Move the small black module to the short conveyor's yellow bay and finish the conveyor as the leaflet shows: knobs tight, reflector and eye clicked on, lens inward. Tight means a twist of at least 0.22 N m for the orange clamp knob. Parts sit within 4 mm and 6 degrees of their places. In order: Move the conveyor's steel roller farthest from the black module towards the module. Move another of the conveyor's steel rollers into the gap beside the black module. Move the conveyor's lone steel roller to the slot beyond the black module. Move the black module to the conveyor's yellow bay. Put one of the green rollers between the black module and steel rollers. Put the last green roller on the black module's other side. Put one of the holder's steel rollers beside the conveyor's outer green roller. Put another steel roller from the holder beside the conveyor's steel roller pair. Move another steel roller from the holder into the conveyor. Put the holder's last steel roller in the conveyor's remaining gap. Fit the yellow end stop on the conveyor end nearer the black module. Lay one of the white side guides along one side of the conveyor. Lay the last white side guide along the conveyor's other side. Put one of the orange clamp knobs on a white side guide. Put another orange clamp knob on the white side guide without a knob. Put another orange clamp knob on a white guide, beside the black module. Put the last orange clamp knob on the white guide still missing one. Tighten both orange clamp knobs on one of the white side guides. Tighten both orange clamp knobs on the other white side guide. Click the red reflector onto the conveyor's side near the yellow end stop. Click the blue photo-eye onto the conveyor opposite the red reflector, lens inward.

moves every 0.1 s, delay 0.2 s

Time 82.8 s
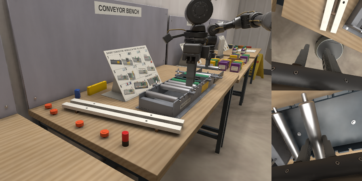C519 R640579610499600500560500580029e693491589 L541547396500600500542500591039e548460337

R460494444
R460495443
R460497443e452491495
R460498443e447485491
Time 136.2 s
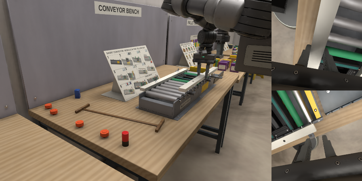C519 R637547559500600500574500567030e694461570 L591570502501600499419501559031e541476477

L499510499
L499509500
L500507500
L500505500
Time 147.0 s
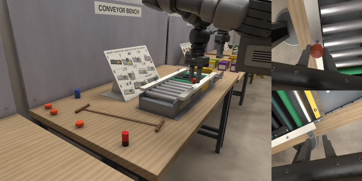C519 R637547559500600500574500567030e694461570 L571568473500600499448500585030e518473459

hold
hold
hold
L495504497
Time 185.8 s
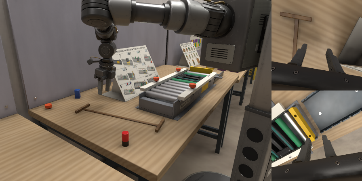C519 R631547585500600500581500558030e690462589 L454582470485598508547500588050e466488411

L432508490503496508500e499505503
L431507496504496510500
L431506502504495511500
L431505505504495511500
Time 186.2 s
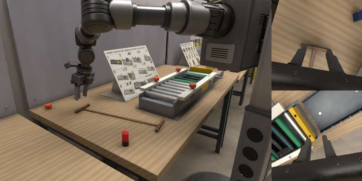C519 R631547585500600500581500558030e690462589 L427586464476596510543501590050e467493406

L434506507505496510500
L440507507505496510500
L454508506504497508500
L470508506503498506500
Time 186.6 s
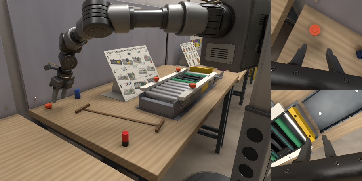C519 R631547585500600500581500558030e690462589 L399589465462592514536501593050e465496415

L485507505
L494505505
hold
L500501502
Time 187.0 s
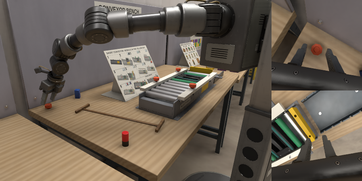C519 R631547585500600500581500558030e690462589 L388592466456589515534500594050e465502424

hold
hold
hold
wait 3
L500501501
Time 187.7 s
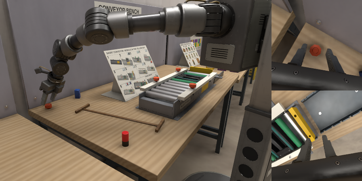C519 R631547585500600500581500558030e690462589 L388592467456588516534500594050e465502425

L500503500
L500505500
L500505500
L500505501
L501505500
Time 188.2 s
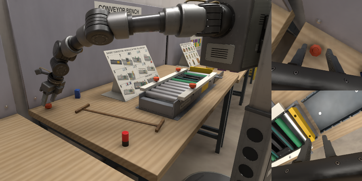C519 R631547585500600500581500558030e690462589 L388594467456588516534500594050e465503425

L501505500
L500505500
L500505500
L500505500
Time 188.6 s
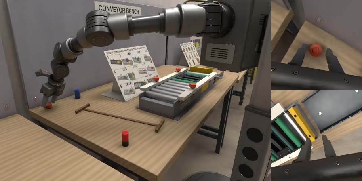C519 R631547585500600500581500558030e690462589 L388596467456588516534500594050e465505426

L500505500
L500504500
L500503500
hold
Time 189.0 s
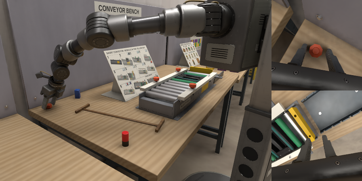C519 R631547585500600500581500558030e690462589 L388598467456588516534500594050e465506427

hold
hold
L500500500500499500460
L500500499500499500460
L501500500500500500460
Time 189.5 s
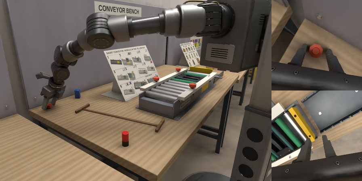C519 R631547585500600500581500558030e690462589 L388598467456588516534500594050e465507427

L501499500500500500467
L500499500
hold
hold
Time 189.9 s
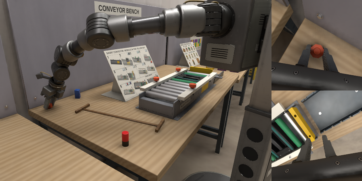C519 R631547585500600500581500558030e690462589 L388598467456588515533500594030e465507427

hold
L500492500
L502483501
L509474504499502500500
L520469508497505499500
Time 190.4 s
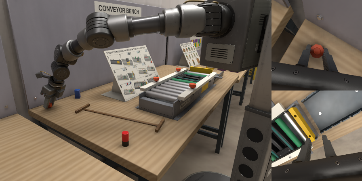C519 R631547585500600500581500558030e690462589 L388596467456588515533500594030e465506427

L534466514496509497500
L545466519495513496500
L552467522494515496500
L554467523494516495500
